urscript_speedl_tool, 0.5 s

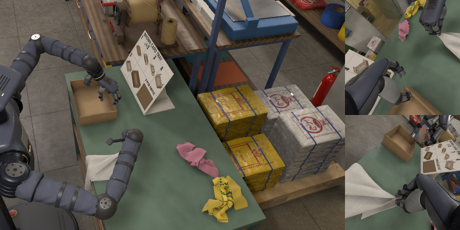R -70 1321 1046, 3 100 0, -27 0 96, 0, tips 18 36 125, 26 49 125, 7 44 124, -10 43 56, -22 42 51. L -184 1236 1266, -10 99 1, -99 -10 13, 46, tips 15 -16 124, 23 -77 125, 6 -77 125, -10 -40 66, -22 -39 59. Base. Camera 2270, 8 72 69, 99 -11 0

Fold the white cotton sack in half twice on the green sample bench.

speedl(in_tool([-0.212, 0.020, 0.079, -0.04, -0.42, -0.01]), a=5) # right
rq_move(255) # right
set_thumb([0.000, 0.000, 0.000]) # right
set_index([0.000, 0.000, 0.000]) # right
set_middle([0.000, 0.000, 0.000]) # right
set_ring([0.000, 0.000, 0.000]) # right
set_little([0.000, 0.000, 0.000]) # right
speedl(in_tool([0.051, 0.019, 0.034, -0.08, 0.01, -0.11]), a=5) # left
rq_move(133) # left
set_thumb([0.000, 0.000, 0.000]) # left
set_index([0.000, 0.000, 0.000]) # left
set_middle([0.000, 0.000, 0.000]) # left
set_ring([0.000, 0.000, 0.000]) # left
set_little([0.000, 0.000, 0.000]) # left
set_base([0.000, 0.000, 0.000])
